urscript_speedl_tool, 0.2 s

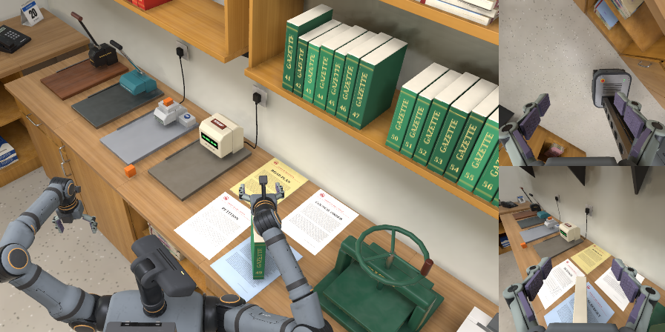R 48 1098 1033, -6 34 94, 100 0 7, 100. L -597 1344 1036, 0 100 0, 100 0 0, 106. Camera 1526, 1 70 72, 100 -1 0

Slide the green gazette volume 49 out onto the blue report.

halt
